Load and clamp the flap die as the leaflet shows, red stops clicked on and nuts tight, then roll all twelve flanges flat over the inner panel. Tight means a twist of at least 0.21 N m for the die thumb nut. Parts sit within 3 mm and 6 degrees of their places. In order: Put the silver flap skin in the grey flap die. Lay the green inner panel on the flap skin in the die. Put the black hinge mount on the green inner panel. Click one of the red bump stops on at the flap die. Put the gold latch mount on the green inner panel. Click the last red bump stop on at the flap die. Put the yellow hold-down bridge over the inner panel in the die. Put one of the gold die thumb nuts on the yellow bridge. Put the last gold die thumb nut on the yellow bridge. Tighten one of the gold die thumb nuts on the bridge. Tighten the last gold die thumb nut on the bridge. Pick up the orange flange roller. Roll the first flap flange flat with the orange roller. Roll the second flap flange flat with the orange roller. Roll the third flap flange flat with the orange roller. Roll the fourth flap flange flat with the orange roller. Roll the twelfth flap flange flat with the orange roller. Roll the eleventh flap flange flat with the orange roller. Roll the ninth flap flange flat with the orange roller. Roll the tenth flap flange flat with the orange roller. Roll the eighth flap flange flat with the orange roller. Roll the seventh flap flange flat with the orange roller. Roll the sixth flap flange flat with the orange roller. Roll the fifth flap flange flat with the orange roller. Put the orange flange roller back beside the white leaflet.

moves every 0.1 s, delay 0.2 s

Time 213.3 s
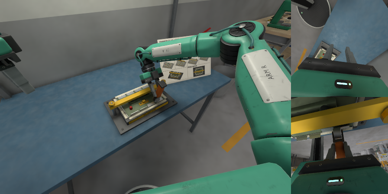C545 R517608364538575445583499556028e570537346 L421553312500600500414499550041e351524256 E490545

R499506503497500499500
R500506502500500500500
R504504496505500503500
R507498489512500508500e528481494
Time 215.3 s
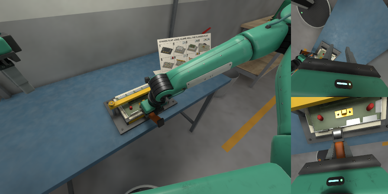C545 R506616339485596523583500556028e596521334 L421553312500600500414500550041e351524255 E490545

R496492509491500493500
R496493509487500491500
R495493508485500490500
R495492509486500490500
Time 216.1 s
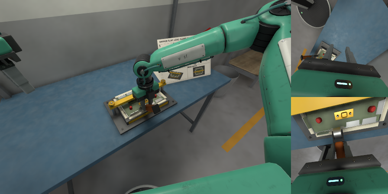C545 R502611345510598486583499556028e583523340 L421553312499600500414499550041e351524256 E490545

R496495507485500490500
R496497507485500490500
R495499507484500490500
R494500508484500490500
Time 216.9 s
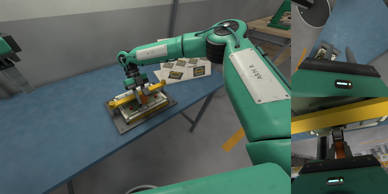C545 R498608351537575445583500556028e559537346 L421553312500600500414500550041e352524255 E490545

R499502502497500498500
R501503500
R504501495504500503500
R507498490510500507500
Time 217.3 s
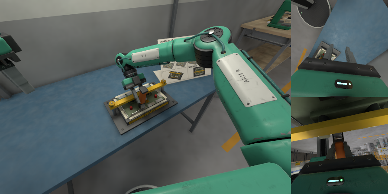C545 R497610352540571441583500556028e555539346 L421553312500600500414500550041e352524255 E490545

R510495485516500510500
R512494481520500513500
R511492478521500514500
R509493475520500514500
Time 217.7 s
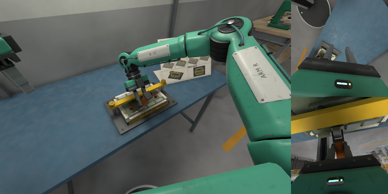C545 R500609347529587459583499556027e569529343 L421553312500600500414500550041e352524255 E490545

R505498474520500513500
R501504475521500514500e524479486
R499510478521500514500e517485489
R498512483520500514500e511489491
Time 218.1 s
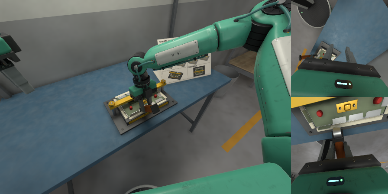C545 R502609337509599488583499556028e583519337 L421553312500600500414500550041e351524255 E490545

R497512490520500514500
R497511497521500513500
R498506499515500510500
R499501499
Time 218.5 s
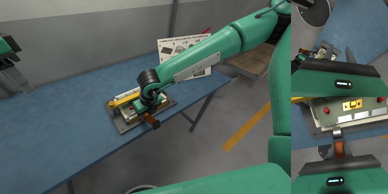C545 R501615333489598519583499555028e587515335 L421553312500600500414500550041e351524255 E490545

hold
hold
R498500503496500497500
R496501506493500495500
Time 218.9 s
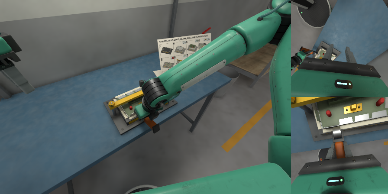C545 R500616332485596524583500555028e587515334 L421553312500600500414500550041e351524255 E490545

R496500506495500496500
R497498505498500498500
R497495505497500498500
R496493508493500496500
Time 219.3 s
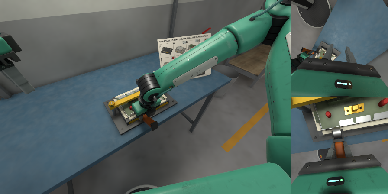C545 R499617334491598516583499556028e584516336 L421553312500600500414500550041e351524255 E490545

R495491510490500493500
R494491512488501492500
R493491512488501492500
R492492512488501492500
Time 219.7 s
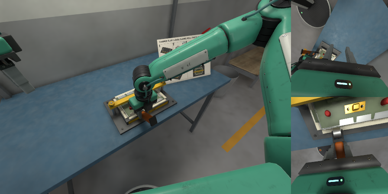C545 R498614336503600497583499556028e580519338 L421553312499600500414499550041e351524256 E490545

R491492513488500492500e478508507
R491494515488500492500e476509507
R491495515489501493500
R492497512488501492500
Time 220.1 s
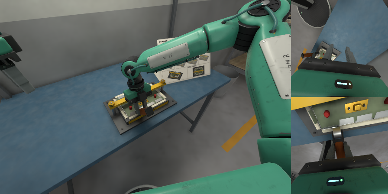C545 R496611339518595474583500556028e571523342 L421553312499600500414499550041e351524256 E490545

R492499513488500492500
R492499513487500491500
R492501514487500491500
R492503513487500492500
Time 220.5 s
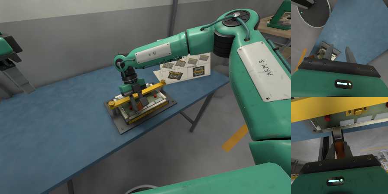C544 R494609343532583454583500556028e560531345 L421553312499600500414499550041e351524256 E490545

R493505511490500493500
R495506508491500494500
R496507506496500497500
R498507504
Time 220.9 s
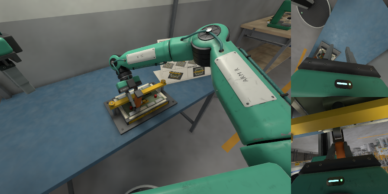C545 R491608346542567439583500556028e549539346 L421553312500600500414500550041e351524256 E490545

R499508502
R501505500
R504501496501500501500
R507499492503500502500
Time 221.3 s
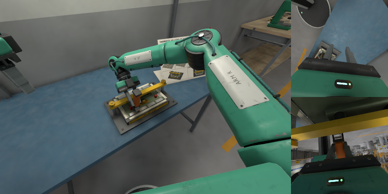C545 R490610348542567439583499556028e547541345 L421553312500600500414500550041e352524255 E490545

R509499487508500505500
R510497486513501508500
R505489489512506507500
R498481493509513505500e519480495
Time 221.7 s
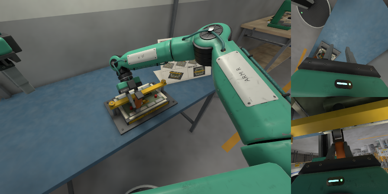C545 R493609343536577447583499556028e556534344 L421553312500600500414500550041e352524255 E490545

R488477495510520505500e516477493
R481478494512524505500e514474491
R477483493514527505500
R476490492515528503500
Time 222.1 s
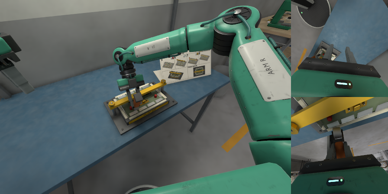C545 R488602341517587454595499532028e564524341 L421553312500600500414500550041e352524255 E490545

R476495492515529502500
R475499493516529500500
R476501493516528498500
R478502493515528496500
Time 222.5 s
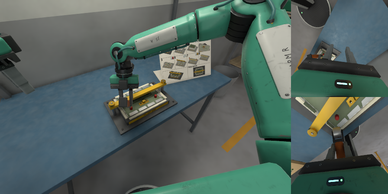C545 R478600338498596472600499490028e564512336 L421553312500600500414500550041e351524255 E490545

R479504493515528495500e459467475
R479507494515528494500e450470471
R481512494514528492500e443477469
R484516494512528491500e443490475
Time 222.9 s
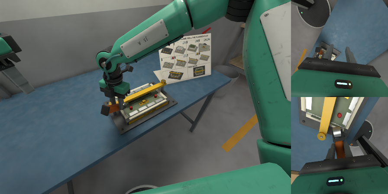C545 R468602335498600495587499450028e547498326 L421553312500600500414500550041e352524255 E490545

R489521495511527490500e451505487
R493524496509524491500e462517498
R498523497506516494500e477523507
R500518498503508497500e490522512
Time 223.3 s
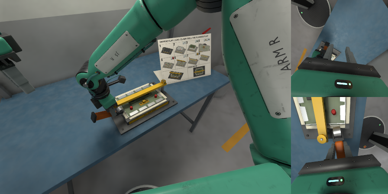C545 R463612334514599509561499421027e527498319 L421553312500600500414500550041e352524256 E490545

R502509499e497514510
Re499506505
R502498499
hold
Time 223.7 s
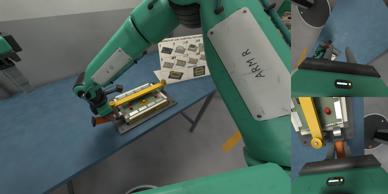C545 R462617333517598510555499417027e525503322 L421553312500600500414500550041e352523255 E490545

hold
hold
R506495502502500498500
R510493504503500497500
